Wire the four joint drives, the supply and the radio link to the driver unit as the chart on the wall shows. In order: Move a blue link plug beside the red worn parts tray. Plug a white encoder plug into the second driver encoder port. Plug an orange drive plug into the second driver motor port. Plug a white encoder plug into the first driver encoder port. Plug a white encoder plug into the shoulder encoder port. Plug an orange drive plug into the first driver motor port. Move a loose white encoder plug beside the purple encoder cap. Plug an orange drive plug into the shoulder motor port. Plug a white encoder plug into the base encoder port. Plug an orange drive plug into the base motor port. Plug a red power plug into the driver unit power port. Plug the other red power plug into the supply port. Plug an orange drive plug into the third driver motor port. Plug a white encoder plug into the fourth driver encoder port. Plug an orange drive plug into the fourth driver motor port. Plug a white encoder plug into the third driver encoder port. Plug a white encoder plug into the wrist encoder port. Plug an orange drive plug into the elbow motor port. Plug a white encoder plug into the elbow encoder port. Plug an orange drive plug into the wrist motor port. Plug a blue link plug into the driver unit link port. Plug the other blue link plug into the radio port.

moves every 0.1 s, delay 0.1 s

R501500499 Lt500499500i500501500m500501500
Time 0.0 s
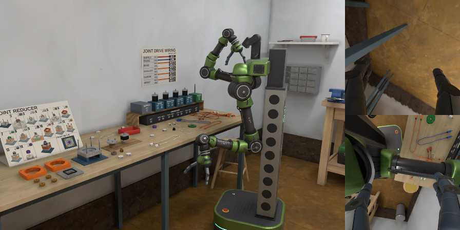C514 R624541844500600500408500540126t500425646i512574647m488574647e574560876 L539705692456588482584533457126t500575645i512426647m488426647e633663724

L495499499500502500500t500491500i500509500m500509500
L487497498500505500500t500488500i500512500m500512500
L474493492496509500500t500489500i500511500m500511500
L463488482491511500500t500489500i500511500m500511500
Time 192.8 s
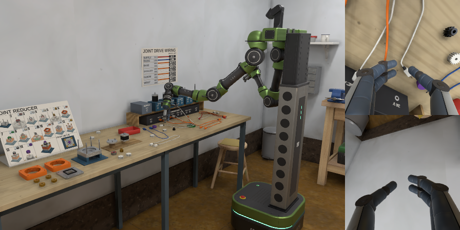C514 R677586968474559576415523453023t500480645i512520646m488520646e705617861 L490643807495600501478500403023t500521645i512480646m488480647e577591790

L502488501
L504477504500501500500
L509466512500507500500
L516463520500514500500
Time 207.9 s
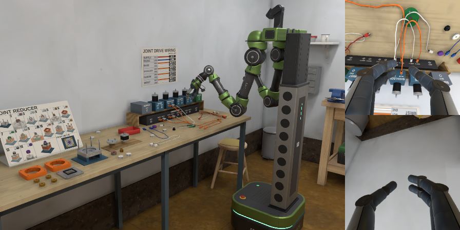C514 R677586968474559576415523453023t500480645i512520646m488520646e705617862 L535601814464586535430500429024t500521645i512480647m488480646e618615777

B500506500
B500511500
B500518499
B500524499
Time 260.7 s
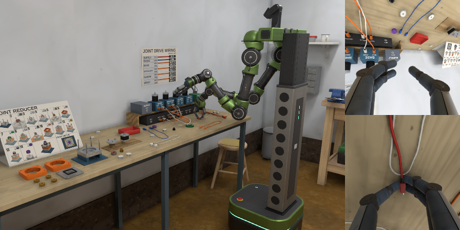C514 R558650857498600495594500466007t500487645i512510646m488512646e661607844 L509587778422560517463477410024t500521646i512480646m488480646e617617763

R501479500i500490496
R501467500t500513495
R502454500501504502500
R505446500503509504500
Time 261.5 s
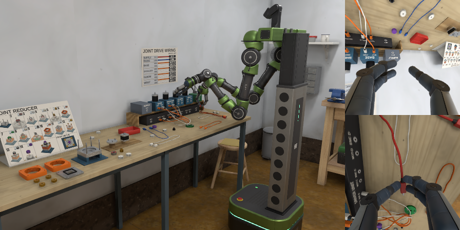C514 R561621857488599501587511452006t500488644i512510646m488513647e660607843 L509587778422560517463477410024t500521646i512480646m488480646e617617763

R529440495502516511500
R530440495502516512500
R531441497501516512500
R532441498501515513500
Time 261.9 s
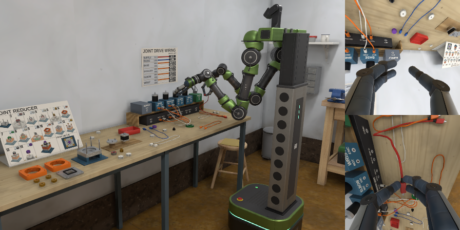C514 R571599855474596507573525436006t500488644i512510646m488513647e662608840 L509587778422560517463477410024t500521646i512480646m488480646e617617763

R532441500500515513500
R532441502500516513500
R531441505499516513500
R530441507499515514500
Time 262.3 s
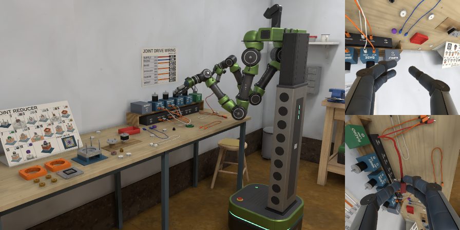C514 R582578856460590514554536424006t500488644i512510646m488513647e661607837 L509587778422560517463477410024t500521646i512480646m488480646e617617763

R529440508498515514500
R528440509498515515500
R526439509498514515500
R523439509498513514500
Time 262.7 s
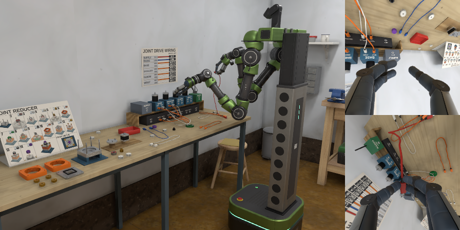C514 R591556859446582520532542415006t500488644i512510646m488513647e652601835 L509587778422560517463477410024t500521646i512480646m488480646e617617763

R517438508499512512500
R512437507499511510500
R508437506500509509500
R506438504500507508500
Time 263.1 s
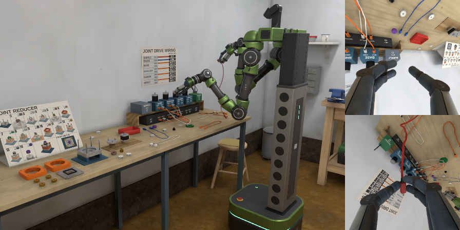C514 R597533861438574527512543411006t500489644i512510646m488513647e637588831 L509587778422560517463477410024t500521646i512480646m488480646e617617763

R505439503500506508500
R504441502500505507500 L502499500
R503448502500504505500
R503456502500503504500
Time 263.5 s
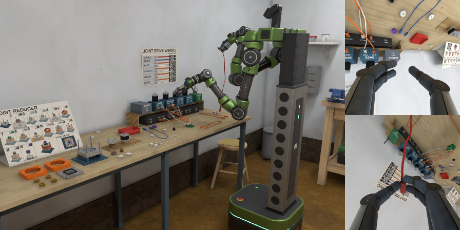C514 R598511863434568532502544410006t500489644i512510646m488513647e623569827 L509587778422560517463477410024t500521646i512480646m488480646e617617763

R503468501501503502500
R502479501501502500500
R502489500
hold
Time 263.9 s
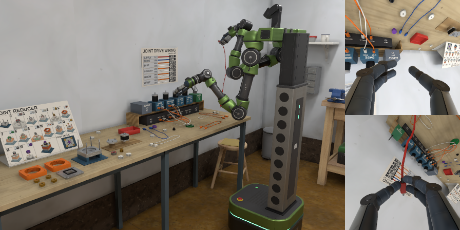C514 R598501863434567534498544410006t500489644i512510646m488513647e618556825 L509587778422560517463477410024t500521646i512480646m488480646e617617763

hold
hold
hold
hold
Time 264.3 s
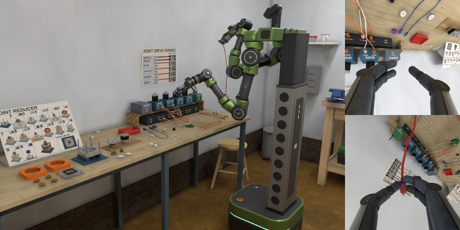C514 R598500863434567534498545410006t500489644i512510646m488513647e618555825 L509587778422560517463477410024t500521646i512480646m488480646e617617763

hold
hold
hold
hold
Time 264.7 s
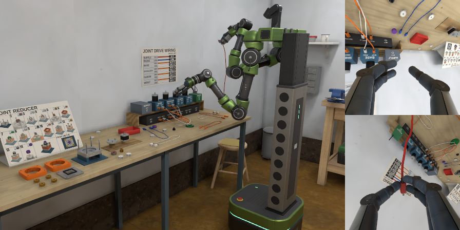C514 R598500863434567534498545410006t500489644i512510646m488513647e618555825 L509587778422560517463477410024t500521646i512480646m488480646e617617763

hold
hold
hold
hold
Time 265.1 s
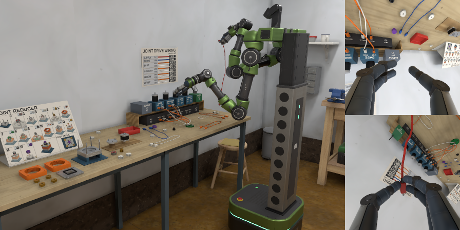C514 R598500863434567534498545410006t500489644i512510646m488513647e618555825 L509587778422560517463477410024t500521646i512480646m488480646e617617763

hold
hold
hold
hold
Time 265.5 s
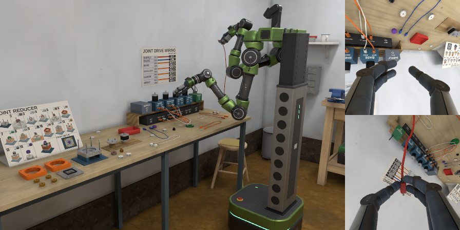C514 R598500863434567534498545410006t500489644i512510646m488513647e618555825 L509587778422560517463477410024t500521646i512480646m488480646e617617763

hold
hold
B500503500
B500509500
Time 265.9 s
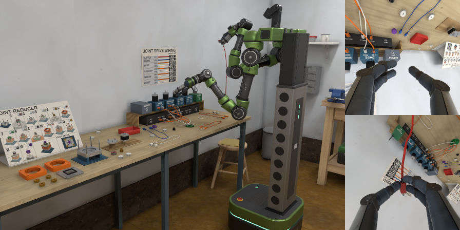C514 R598500863434567534498545410006t500489644i512510646m488513647e618555825 L509587778422560517463477410024t500521646i512480646m488480646e617617763

B500516500
B500521500
R499500496 B500526500
B500531500
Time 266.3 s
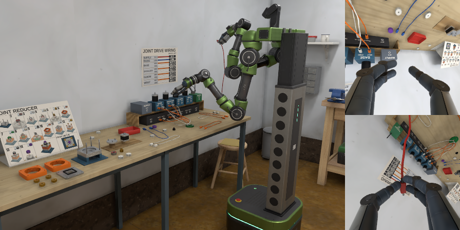C514 R593500858434567534498544410006t500489644i512510646m488513647e614555821 L504587773422560517463477410024t500521646i512480646m488480646e613617759

B500536500
B500541500
B500546500
B500549501
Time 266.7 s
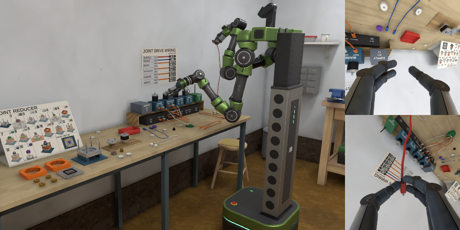C514 R582500846434567534498544410006t500489644i512510646m488513647e603555809 L493587761422560517463477410024t500521646i512480646m488480646e603617747

B500553501
B500556500
B500559500
B500560500
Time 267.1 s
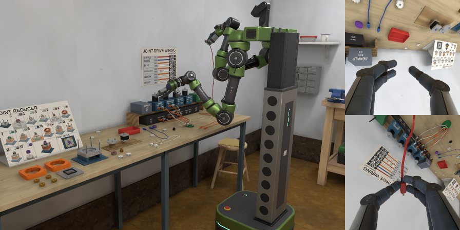C514 R565500828434567534499545410006t500489644i512510646m488513647e588555792 L476587743422560517463477410024t500521646i512480646m488480646e587617730

B500562500
B500564501
B500565501
B500564500
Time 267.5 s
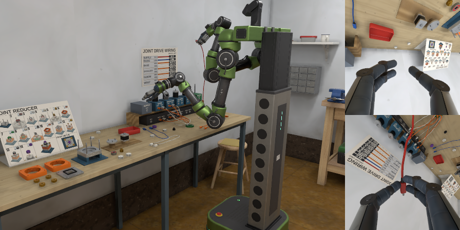C514 R549500810434567534499545410006t500489644i512510646m488513647e569555772 L460587725422560517463477410024t500521646i512480646m488480646e569617710

B500564500
B500564500
R503499501 B500562500
B500560501
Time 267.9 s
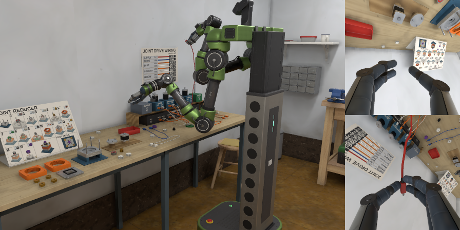C514 R528500787434567534499545411006t500489644i512510646m488513647e550555751 L439587701422560517463477410024t500521646i512480646m488480646e550617689

B500558501
B500555500
B500551500
B500548500
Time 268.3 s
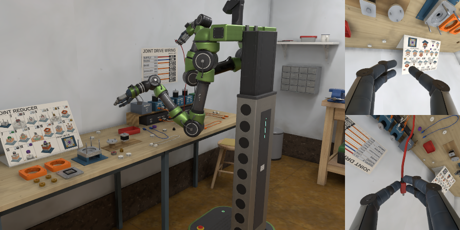C514 R510500768434567534499545411006t500489644i512510646m488513647e533555733 L422587683422560517463477410024t500521646i512480646m488480646e533617671

B500544500
B500539500
B500535501
B500530501
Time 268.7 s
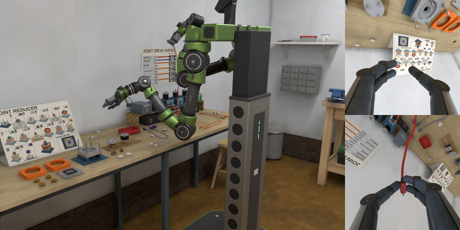C514 R498500754434567534499545411006t500489644i512510646m488513647e519555718 L409587669422560517463477410024t500521646i512480646m488480646e519617656

B500524500
B500518500
B500513500
B500508500
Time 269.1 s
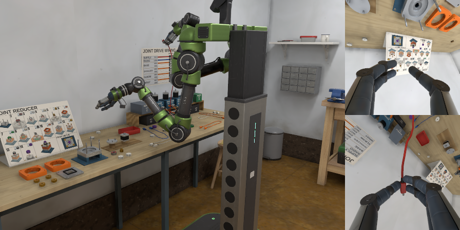C514 R491500747434567534499545411006t500489644i512510646m488513647e512555710 L403587661422560517463477410024t500521646i512480646m488480646e512617648

hold
hold
hold
hold
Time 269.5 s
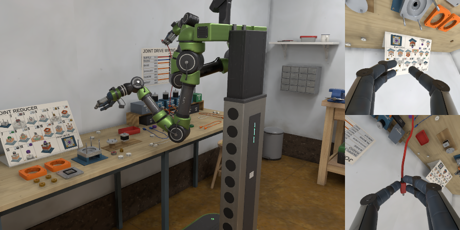C514 R491500746434567534499545410006t500489644i512510646m488513647e511555709 L402587661422560517463477410024t500521646i512480646m488480646e511617646

hold
hold
hold
hold
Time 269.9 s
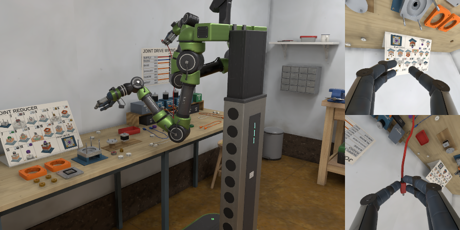C514 R490500746434567534499545410006t500489644i512510646m488513647e511555708 L402587660422560517463477410024t500521646i512480646m488480646e511617646

hold
hold
hold
hold
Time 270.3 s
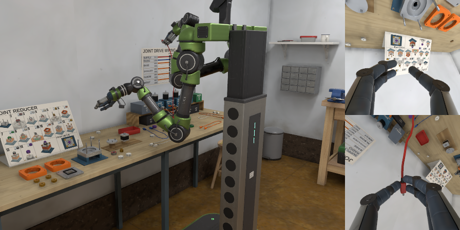C514 R491500746434567534499545410006t500489644i512510646m488513647e511555708 L402587661422560517463477410024t500521646i512480646m488480646e511617646

hold
hold
hold
hold
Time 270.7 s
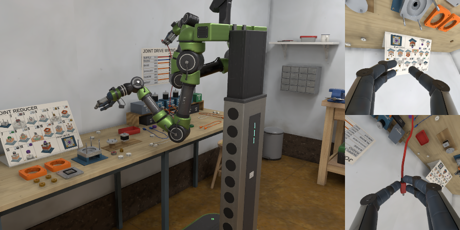C514 R490500746434567534499545410006t500489644i512510646m488513647e511555708 L402587660422560517463477410024t500521646i512480646m488480646e511617646

hold
hold
hold
hold
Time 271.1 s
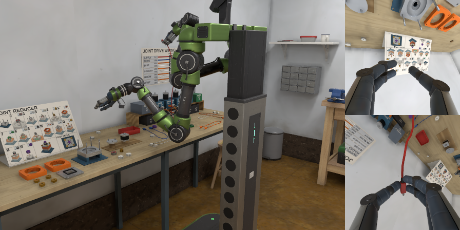C514 R490500746434567534499545410006t500489644i512510646m488513647e511555708 L402587661422560517463477410024t500521646i512480646m488480646e511617646

hold
hold
hold
hold
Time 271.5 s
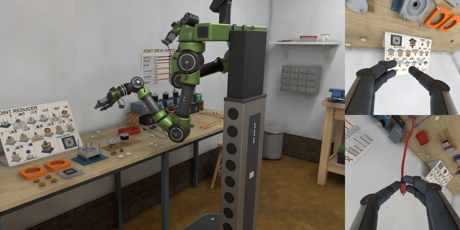C514 R490500746434567534499545410006t500489644i512510646m488513647e511555708 L402587661422560517463477410024t500521646i512480646m488480646e511617646

hold
hold
hold
hold
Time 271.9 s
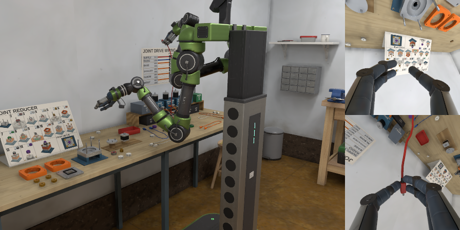C514 R490500746434567534499545410006t500489644i512510646m488513647e511555708 L402587661422560517463477410024t500521646i512480646m488480646e511617646

hold
hold
hold
hold
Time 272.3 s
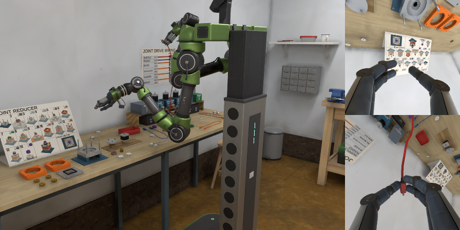C514 R490500746434567534499545410006t500489644i512510646m488513647e511555708 L402587661422560517463477410024t500521646i512480646m488480646e511617646

hold
R505499506500501500500
R508499512501503500500
R513499520501505501500
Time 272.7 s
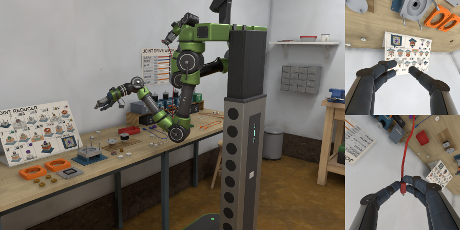C514 R491500747434567534498545411006t500489644i512510646m488513647e511555709 L402587660422560517463477410024t500521646i512480646m488480646e511617646

R516500526501506502500
R519500530501507503500
R520500532501507503500
R521500534501508502500
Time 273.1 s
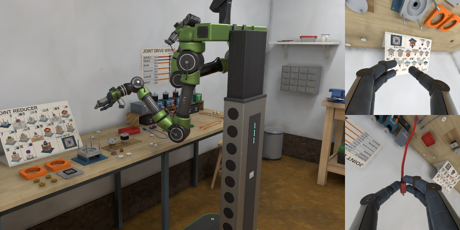C514 R496500757435564540491546412006t500489644i512510646m488513647e510555716 L402587661422560517463477410024t500521646i512480646m488480646e511617646

R523500536501508502500
R527499541502510502500
R531499547503511503500
R534500551503513502500
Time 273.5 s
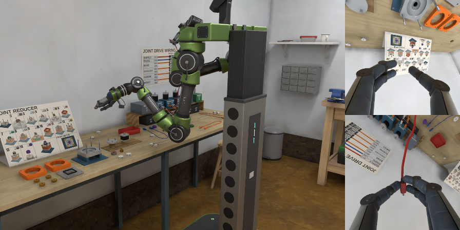C514 R504500770438562548480547414006t500489644i512510646m488513647e510556728 L402587660422560517463477410024t500521646i512480646m488480646e511617646

R536500554503514501500
R537500555502515500500
R537499555502515500500
R537499554502514499500
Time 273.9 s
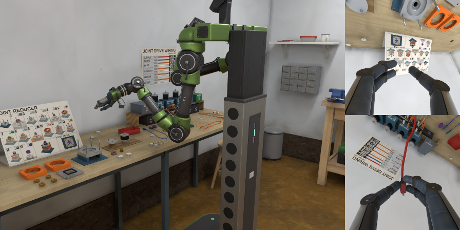C514 R517500791447560560465549420006t500489644i512510646m488513647e514557749 L402587661422560517463477410024t500521646i512480646m488480646e511617646

R537499554502514498500
R537499554501514497500
R537499555500514497500
R537499555499513497500
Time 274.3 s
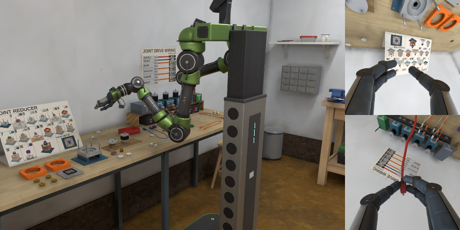C514 R530500811460560569453551428006t500489644i512510646m488513647e524558770 L402587661422560517463477410024t500521646i512480646m488480646e511617646

R537500553498512497500
R535500549498511498500
R531499544498510499500
R527499537499508500500
